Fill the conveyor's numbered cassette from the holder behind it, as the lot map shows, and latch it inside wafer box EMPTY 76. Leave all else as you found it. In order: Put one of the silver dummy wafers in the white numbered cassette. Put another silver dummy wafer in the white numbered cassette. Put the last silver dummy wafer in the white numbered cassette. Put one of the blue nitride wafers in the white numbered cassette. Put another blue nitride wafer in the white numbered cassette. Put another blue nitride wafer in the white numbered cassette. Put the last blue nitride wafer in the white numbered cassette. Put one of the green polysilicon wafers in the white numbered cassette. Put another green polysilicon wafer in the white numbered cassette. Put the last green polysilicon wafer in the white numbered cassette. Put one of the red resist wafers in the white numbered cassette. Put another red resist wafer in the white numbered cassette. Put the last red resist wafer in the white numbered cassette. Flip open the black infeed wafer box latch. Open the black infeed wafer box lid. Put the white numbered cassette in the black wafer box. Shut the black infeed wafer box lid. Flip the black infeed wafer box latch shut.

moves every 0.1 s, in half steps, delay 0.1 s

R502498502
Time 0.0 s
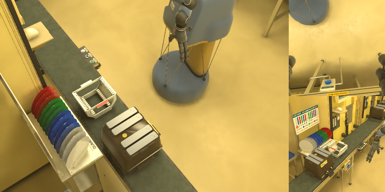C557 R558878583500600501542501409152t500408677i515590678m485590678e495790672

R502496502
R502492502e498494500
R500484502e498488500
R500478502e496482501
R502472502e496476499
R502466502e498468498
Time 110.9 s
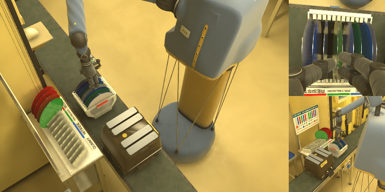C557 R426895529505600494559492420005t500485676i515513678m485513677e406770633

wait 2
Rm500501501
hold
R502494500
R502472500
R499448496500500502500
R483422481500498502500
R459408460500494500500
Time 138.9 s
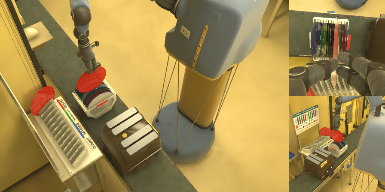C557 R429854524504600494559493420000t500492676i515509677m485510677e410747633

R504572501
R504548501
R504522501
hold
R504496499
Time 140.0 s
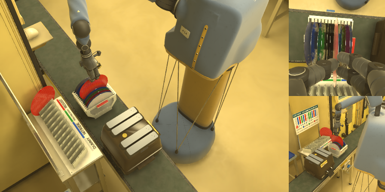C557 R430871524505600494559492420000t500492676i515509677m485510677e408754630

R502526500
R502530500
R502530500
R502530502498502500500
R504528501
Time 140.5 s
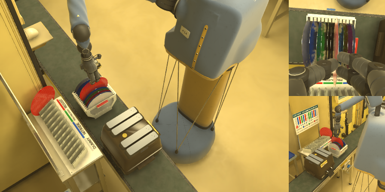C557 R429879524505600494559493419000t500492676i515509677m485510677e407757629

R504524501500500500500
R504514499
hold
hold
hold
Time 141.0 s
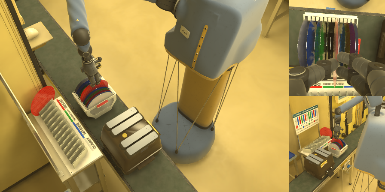C557 R429884524505600494558492419000t500492676i515509677m485510677e406760628

R504510501e499522508
R502526502t500515493i500487494m500487495e497540509
R502536502
R502536500
R504528499
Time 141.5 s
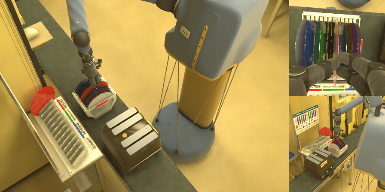C557 R429889524505600494558492419000t500492676i515509677m485509677e405765628

R504520499498500500500
hold
R504500501
hold
hold
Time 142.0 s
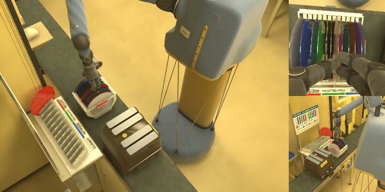C557 R429895524505600494558492419000t500492676i515509677m485509678e405768627

Rt500511495i500490496m500491496
Rt500504499i500497499m500497499
Rt500499500i500501500m500501500
Rt500498500i500502500m500502500
Rt500497500i500503500m500503500
Rt500496500i500504500m500504500
Ri500502500m500502500
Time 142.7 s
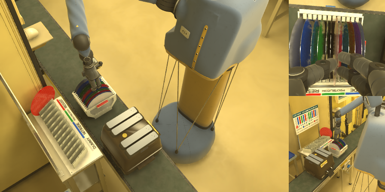C557 R430895524505600493558492419000t500489677i515512678m485512678e405768627

hold
Rt500499500
R502498500
Rt500499500
hold
Rt500498500
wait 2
R502474500t500493501i500503500m500504500
R498448498t500492501i500504500
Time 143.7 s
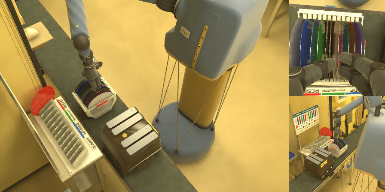C557 R429894524505600494558492419005t500486676i515514678m485514678e405768627

R478426491502498500500t500495500i500504500m500504500e506472509
R453416483504494499500t500499500e504464497
R418416467506490497500e500458474
R392430459510486496500e493460457
R381438456510484498500e492462437
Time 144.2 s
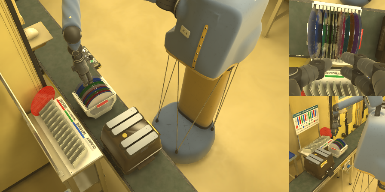C557 R416875519507600496563493422016t500480676i515518678m485518678e406760627

R386444458510482498500e492460424
R405464465514478498500e492458412
R422484470516474497500e495450395
R433498474516472497500e498458389
R431502473516472497500e498478389
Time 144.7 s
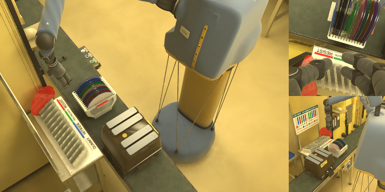C557 R389866510511599509577497436016t500480676i515518678m485518678e404748606

R410506468512478498500e498496389
R388504461508486501500e501504384
R382500460e504508390
R395504464
R427518475
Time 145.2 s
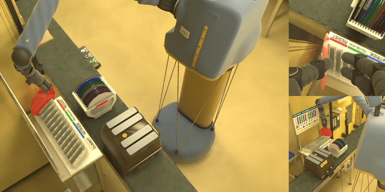C557 R362867501512598518585499447016t500480676i515518678m485518678e404745578

R464538488
R487542496
R500536500
R504526501
R506520501
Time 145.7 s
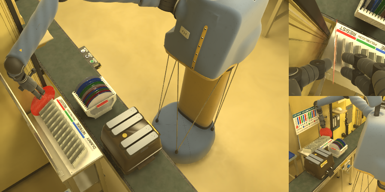C557 R353876498511598518585500447016t500480676i515518678m485518678e404751567

hold
R504500501500500500500
hold
hold
Rt500504500i500496500m500496500
Rm500495500
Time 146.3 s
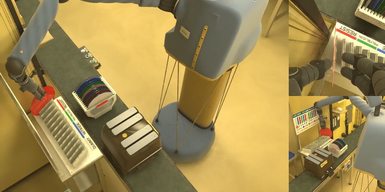C557 R354879498511598518585500447016t500480676i515518678m485518678e404753567

Rt500505500i500496500m500495500
Rt500505500i500495500m500495500
Rt500504500m500495500
Rt500505500i500495500m500495500
Rt500505500i500495500m500495500
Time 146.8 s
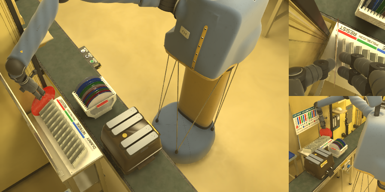C557 R354879499511598518585500447002t500487676i515512678m485511678e404753567

Rt500502499i500498499m500498499
R504494499t500508496i500494497m500493497
R504480499t500514492i500490494m500489494
R502464500498500498500t500516492i500489495m500488494
R502456502i500489495m500488494
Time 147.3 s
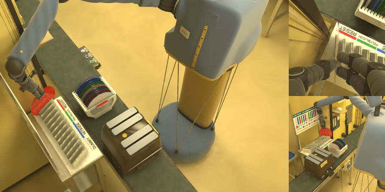C557 R354878498511598518585500447000t500490676i515509677m485508678e404753568

R505460503m500488495
R504474501
R504488499
hold
hold
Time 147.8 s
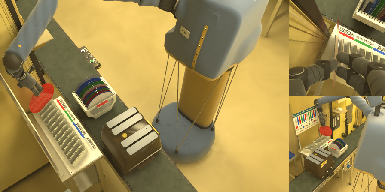C557 R354870498512598517585499447000t500490675i515509677m485508677e404749569

R504476501500502498500e504494489
R511452504497502496500e504482499
R531430513495504497500e501474534
R557420527494510499500e501464571
R586424541494514501500
